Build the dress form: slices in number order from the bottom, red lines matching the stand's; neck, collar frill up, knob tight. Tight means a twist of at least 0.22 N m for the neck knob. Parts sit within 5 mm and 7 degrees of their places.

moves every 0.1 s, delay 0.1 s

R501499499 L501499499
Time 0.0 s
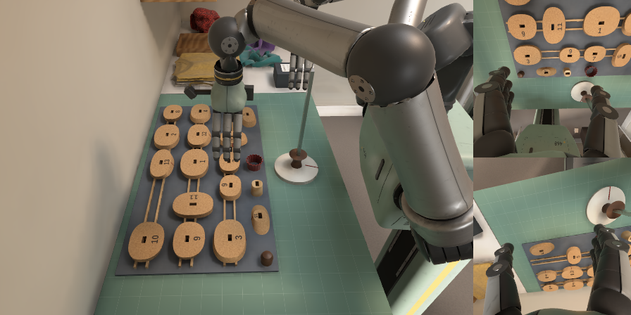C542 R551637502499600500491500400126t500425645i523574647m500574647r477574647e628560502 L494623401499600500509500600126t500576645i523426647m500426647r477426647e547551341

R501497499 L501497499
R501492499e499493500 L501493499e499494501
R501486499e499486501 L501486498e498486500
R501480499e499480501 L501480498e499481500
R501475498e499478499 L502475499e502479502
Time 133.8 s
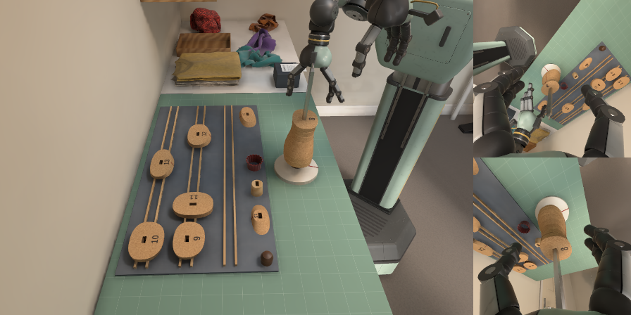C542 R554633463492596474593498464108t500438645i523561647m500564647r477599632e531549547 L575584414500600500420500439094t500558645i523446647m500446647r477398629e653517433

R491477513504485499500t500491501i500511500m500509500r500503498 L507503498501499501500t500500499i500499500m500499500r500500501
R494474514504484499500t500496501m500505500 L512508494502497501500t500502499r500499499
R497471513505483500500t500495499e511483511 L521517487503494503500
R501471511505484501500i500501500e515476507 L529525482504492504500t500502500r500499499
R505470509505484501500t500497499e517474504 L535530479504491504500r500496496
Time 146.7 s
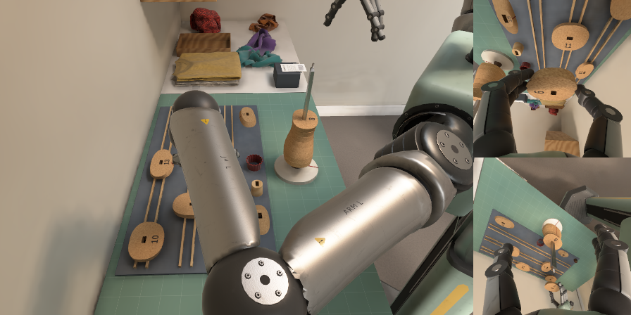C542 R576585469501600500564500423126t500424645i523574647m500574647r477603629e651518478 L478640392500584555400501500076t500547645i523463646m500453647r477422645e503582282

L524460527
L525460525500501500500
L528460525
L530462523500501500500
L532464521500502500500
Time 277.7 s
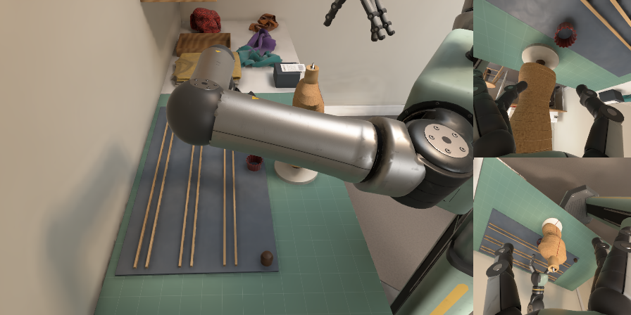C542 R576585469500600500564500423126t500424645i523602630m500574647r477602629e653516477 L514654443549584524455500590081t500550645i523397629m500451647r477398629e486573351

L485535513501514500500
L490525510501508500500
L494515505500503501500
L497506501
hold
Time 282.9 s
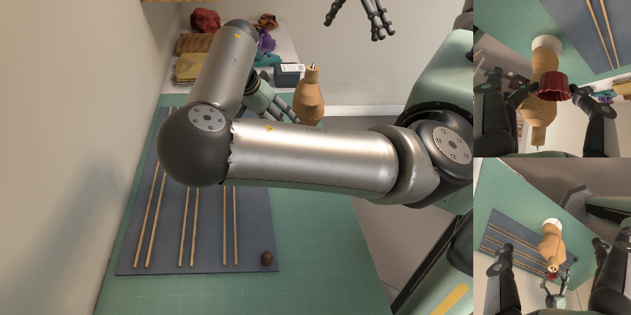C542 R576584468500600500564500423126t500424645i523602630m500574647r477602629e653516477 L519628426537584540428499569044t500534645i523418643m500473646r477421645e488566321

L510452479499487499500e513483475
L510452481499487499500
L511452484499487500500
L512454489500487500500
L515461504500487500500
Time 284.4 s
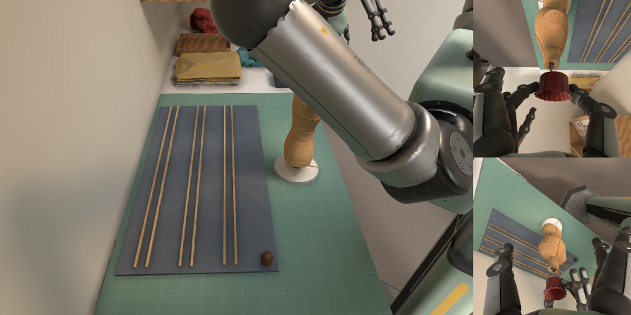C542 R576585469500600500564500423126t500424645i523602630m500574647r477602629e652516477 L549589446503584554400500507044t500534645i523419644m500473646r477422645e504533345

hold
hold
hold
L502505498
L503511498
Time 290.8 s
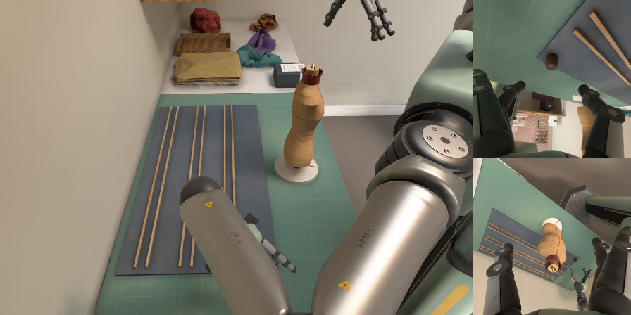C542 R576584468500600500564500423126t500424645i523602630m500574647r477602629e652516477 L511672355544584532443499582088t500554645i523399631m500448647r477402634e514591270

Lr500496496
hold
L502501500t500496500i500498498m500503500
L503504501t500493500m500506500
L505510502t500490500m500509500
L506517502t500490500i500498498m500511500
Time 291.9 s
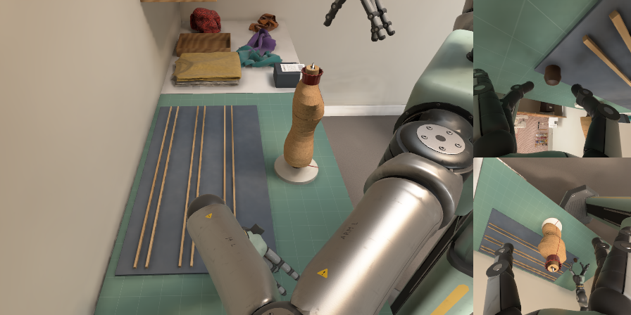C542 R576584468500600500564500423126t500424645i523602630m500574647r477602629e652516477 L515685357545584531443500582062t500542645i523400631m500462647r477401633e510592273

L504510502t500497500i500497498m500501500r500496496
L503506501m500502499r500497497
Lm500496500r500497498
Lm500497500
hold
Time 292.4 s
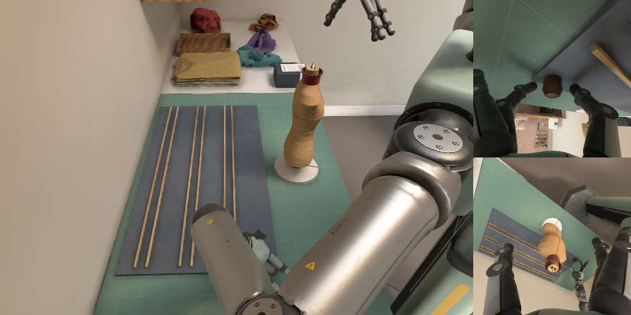C542 R576584468500600500564500423126t500424645i523602630m500574647r477602629e652516477 L517692358545584531443500582054t500539645i523398630m500467646r477398629e508593275

hold
Lt500496500m500504500
L501500500t500493500m500508500
Lt500490500m500511500
Lt500489500m500512500
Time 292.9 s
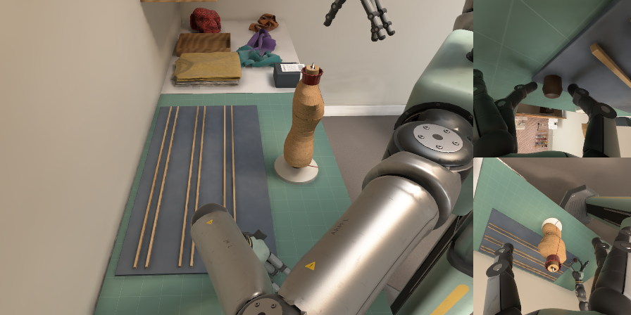C542 R576584468500600500564500423126t500424645i523602630m500574647r477602629e652516477 L517692358545584531443500582047t500534645i523397629m500469647r477399630e508593275

Lt500488500m500510500
Lt500496499i500501501m500504499r500499499
Lt500492498i500504503m500510497r500501501
Lt500489496i500506505m500517494r500504504
Lt500487496i500506505m500519493r500507506
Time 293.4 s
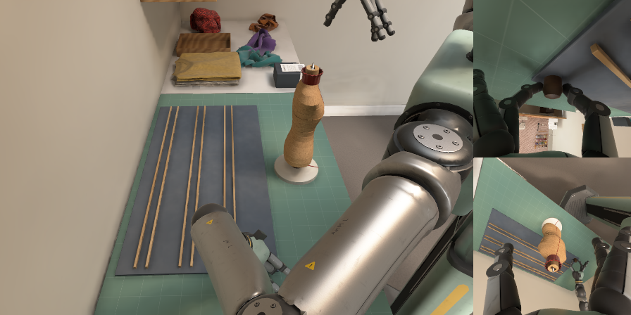C542 R576584468500600500564500423126t500424645i523602630m500574647r477602629e652516477 L517692358545584531443500582028t500525645i523400631m500479646r477399631e508593275

Lt500487496i500506505m500519493r500508506
Li500506505r500506505
L501498500i500507505r500506504
L501492500i500507504r500506504
L501484500i500507504
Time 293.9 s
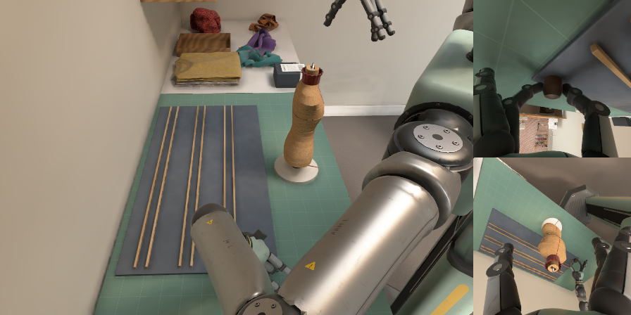C542 R576584468500600500564500423126t500424645i523602630m500574647r477602629e652516477 L517691358545584531443500582026t500524645i523409638m500480646r477409639e508593275

L500471502i500507504r500505503
L497460506500498500500i500507504
L491458515500495500500
L486460525500492500500i500505502r500502501
L481466533500491499500
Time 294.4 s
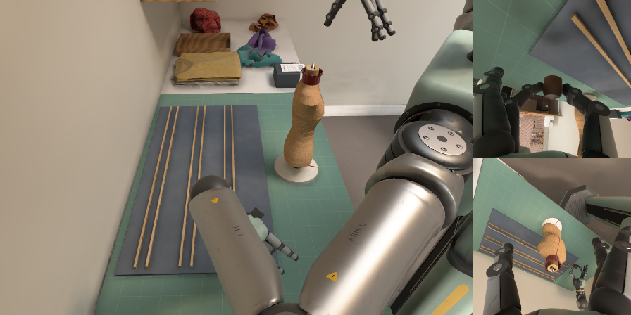C542 R576584468500600500564500423126t500424645i523602630m500574647r477602629e652516477 L513673363542584534438499579026t500524645i523419644m500480646r477415642e511591272

L479471536500491499500i500503501r500502501
R501500500 L481471538500491500500e480487521
L484469537500491500500r500502501e482484522
L488466536500491500500
L491463536500491500500
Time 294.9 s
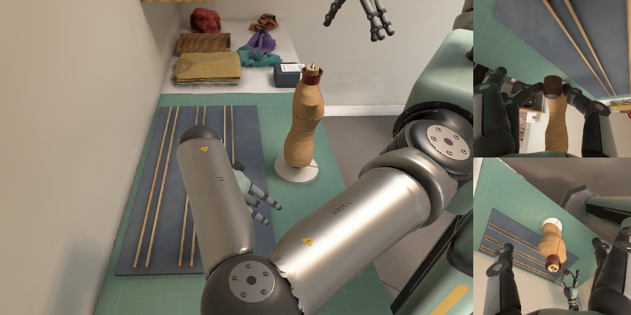C542 R576585468500600500564500423126t500424645i523602630m500574647r477602629e652516477 L504658381537584540427500568026t500524645i523422645m500480646r477417643e502585282

L496461535500491500500r500502501
L500459533500491500500
L504458531500491501500
L508456529501491501500
L513456526501491500500
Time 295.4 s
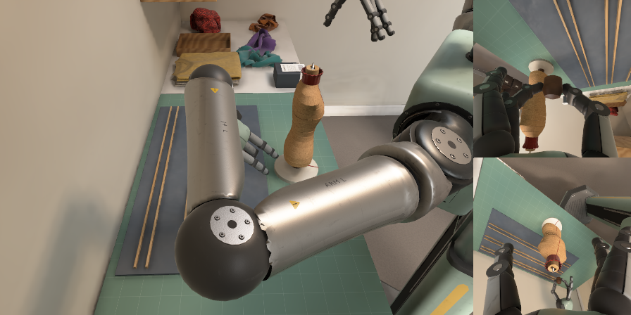C542 R576585468500600500564500423126t500424645i523602630m500574647r477602629e652516477 L501634402528584546415500553026t500524645i523422645m500480646r477419644e495577294

L516455524500491500500
L519456521500490500500e498475518
L522457520500490500500
L525458521500491500500
L528462522500492500500
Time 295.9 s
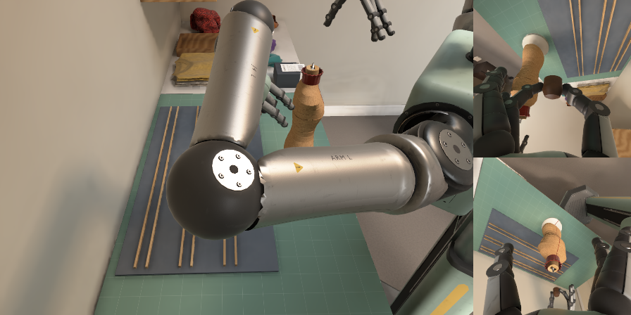C542 R576585468500600500564500423126t500424645i523602630m500574647r477602629e652517477 L511610414519584551407499536026t500524645i523422645m500480646r477419644e493565303

L531466525500491500500
L532471527500491500500
L535476529500491500500e504470536
L536482531501491500500e507470539
L537489531501491500500e508474542
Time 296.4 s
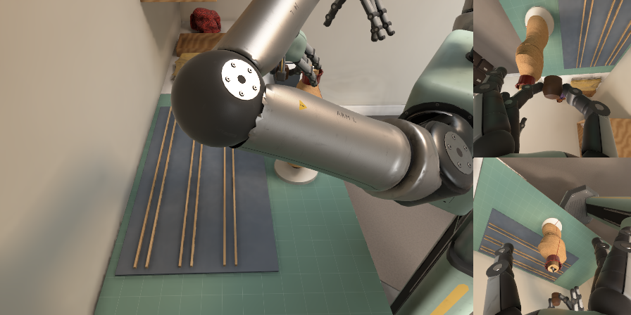C542 R576585468500600500564500423126t500424645i523602630m500574647r477602629e652517477 L526595428511584553402499522026t500524645i523422645m500480646r477419644e494549320

L537494531500492500500e510476546
L535498530500493500500e512479545
L533501527501494500500
L525502520
L516501512
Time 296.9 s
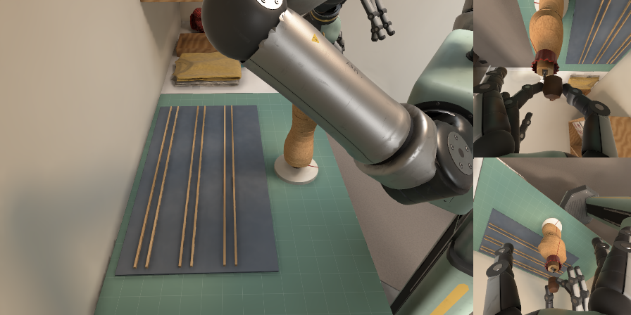C542 R576585469500600500564500423126t500424645i523602630m500574647r477602629e652516477 L547593446503584554400499507026t500524645i523422645m500480646r477419644e501536344

L507500504
hold
hold
hold
hold
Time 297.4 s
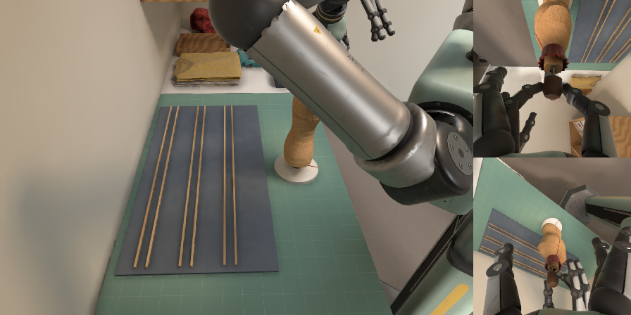C542 R576585468500600500564500423126t500424645i523602630m500574647r477602629e652516477 L549593448503584555400499507026t500524645i523422645m500480646r477419644e503535349

hold
L500500498
hold
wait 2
L501502497
L502505496
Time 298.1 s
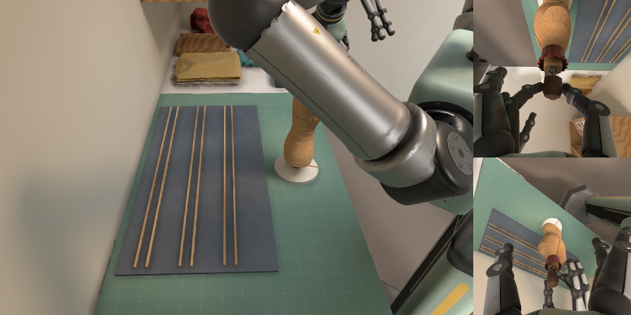C542 R576585468500600500564500423126t500424645i523602630m500574647r477602629e652517477 L549593448503584555400499507026t500524645i523422645m500480646r477419644e503535349

L502508496
L501509498
L500508499
L500509499
Lt500490497m500514496r500501500
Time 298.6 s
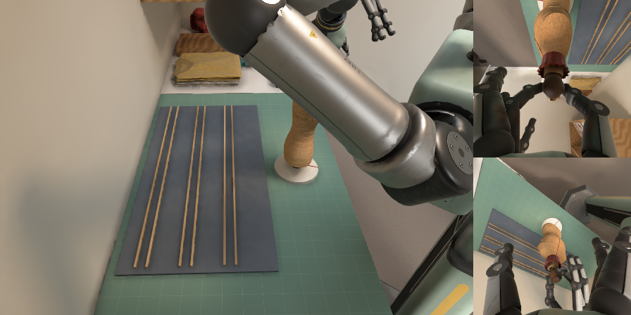C542 R576585468500600500564500423126t500424645i523602630m500574647r477602629e652516477 L550597447503584555400499507022t500522644i523422645m500482645r477419644e502537350

Lt500489497m500515495
Lm500516494r500501500
Lr500502501
hold
L500500499
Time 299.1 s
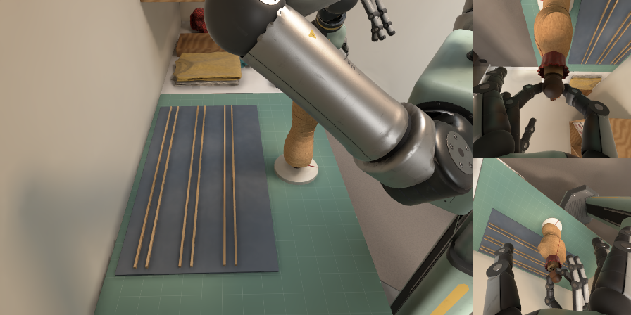C542 R576585468500600500564500423126t500424645i523602630m500574647r477602629e652517477 L550597447503583555400499507022t500522644i523422645m500482645r477421644e501537350

L500497498
L500493499
L500489499t500491497m500513496
L501490498t500495498m500507498r500501500
L501492498t500496499m500506499r500500499
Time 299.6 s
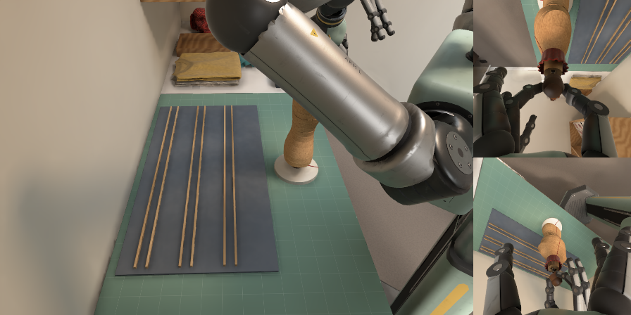C542 R576585469500600500564500423126t500424645i523602630m500574647r477602629e652517477 L549594447503584555400499507022t500522644i523422645m500482645r477422645e502536349

L501495499i500499500r500499499
Lr500497499
Lt500495499i500498499m500508498
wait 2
R501501499499501501500
R501503499498501503500 L501499499499500500500
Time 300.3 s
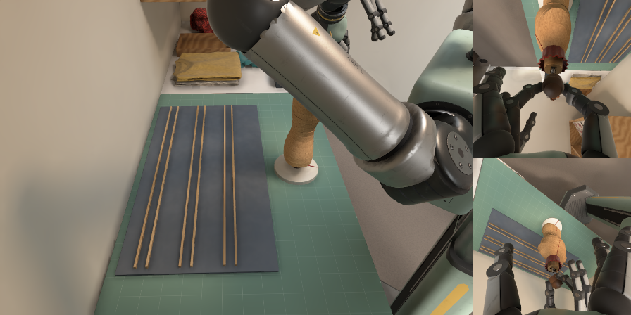C542 R576585469500600500564500423126t500424645i523602630m500574647r477602629e652516477 L550593447503584555400499507023t500523645i523420644m500481646r477420644e503535349

R501507500496501506500 L501499500496500499500
R502510501493501509500 L501498501493500499500
R502513502491501511500e522534533 L501497503489500499500e513489515
R502515503491501512500e522543537 L502497503486500499500
R502515502490502512500e522548536 L502498503483500499500e523482523
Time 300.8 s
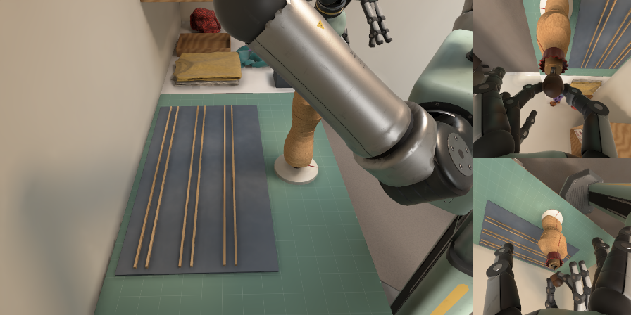C542 R576589469487599490562500422126t500424645i523602630m500574647r477602629e661527488 L549592447504589546400501507023t500523645i523420644m500482646r477420644e506533353

R501514501490502512500e522549530 L501500503483500499500t500494498m500509497e529479523
R501513500491501512500 L500500503483499499500e533479524
R501511499493501510500 L500501502483499499500m500508497e536481526
R501508498495501507500e511530511 L500501501484500499500m500509497e538484525
R500505499496501504500e505522508 L500502501486500499500i500501500r500501500e536488524
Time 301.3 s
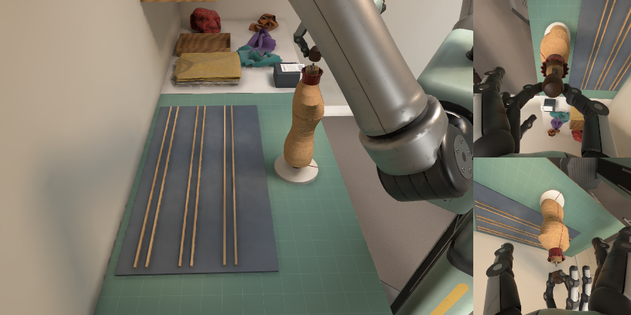C542 R576597470466590475560500420126t500424645i523602630m500574647r477602629e673551502 L550593449506599515400505505023t500522645i523420644m500482646r477420644e522522365

Re502510504 L499502500489500499500m500508498
R499500498500500501500 L499501500493500499500
R500499497 L500500498496500500500i500499500r500499500
L501499498499500500500
L501499498
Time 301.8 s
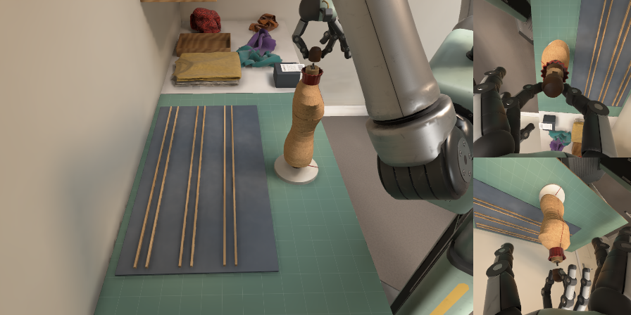C542 R576599470462588472559500420126t500424645i523602630m500574647r477602629e675557504 L550594450508600497400508504023t500522645i523421644m500481646r477421644e535519374

hold
hold
hold
L500502499
L500504499
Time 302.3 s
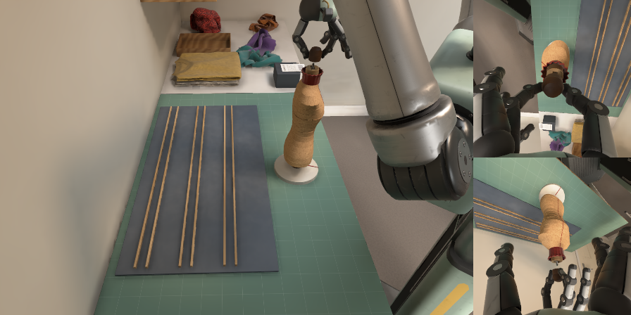C542 R576598470462588472559500420126t500424645i523602630m500574647r477602629e675557504 L550594450508600497400508504023t500522645i523420644m500481646r477420644e535519374

L500504499
L500503498
L500502498
hold
hold
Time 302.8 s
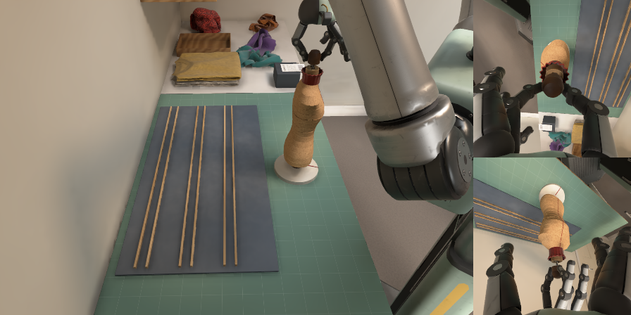C542 R576598470462588472559500420126t500424645i523602630m500574647r477602629e675557504 L550596450508600497400508504023t500522645i523420644m500481646r477420644e533520375

hold
hold
hold
L500499497
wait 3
L500501498
hold
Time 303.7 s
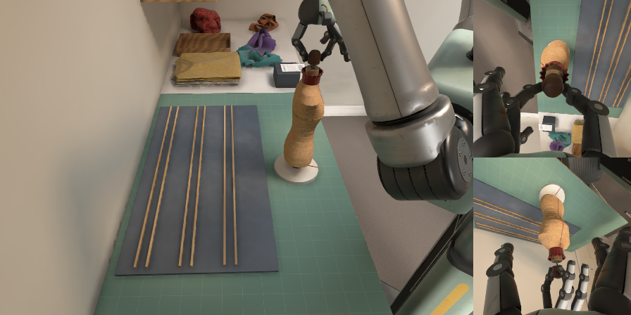C542 R576598470462588472559500420126t500424645i523602630m500574647r477602629e675557504 L549596450508600497400508504023t500522645i523420644m500481646r477420644e533520374

L500501499
L501502499
L501502498
L500501498
L500500498
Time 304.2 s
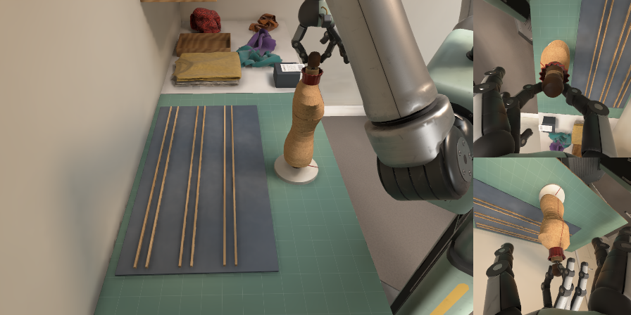C542 R576598470462588472559500420126t500424645i523602630m500574647r477602629e675557504 L550597450508600497400508504023t500522645i523420644m500481646r477420644e532520375

hold
hold
L500500498
L500501498
L500502498
L501502498
